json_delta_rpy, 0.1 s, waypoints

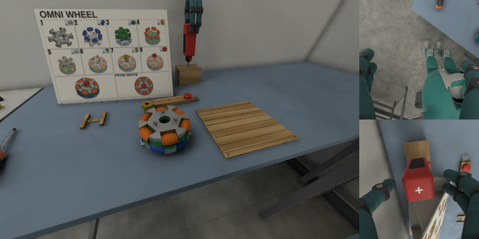R 543 -502 216, 0 0 -100, -84 55 0, 73, tips 0 -46 146, 12 44 147, -12 44 147. L 362 239 451, 0 0 -100, 0 -100 0, 126, tips 0 75 145, 12 -74 147, -12 -74 147. Base. Head -46 41. Camera 167 -60 246, 53 -54 -65, -71 -70 0

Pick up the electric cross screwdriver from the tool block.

{"right": {"position": {"x": 0.0, "y": 0.0, "z": -39.0}, "rotation": {"roll": 0.0, "pitch": 0.0, "yaw": -3.9}, "thumb": {"thumb_x": 0.0, "thumb_y": 0.2, "thumb_z": 0.0}}, "left": {"position": {"x": -0.1, "y": 0.0, "z": 0.2}}, "base": {"forward": -0.1, "left": 0.2, "turn_left": 0.0}, "head": {"pan": 0.4, "tilt": -1.0}}
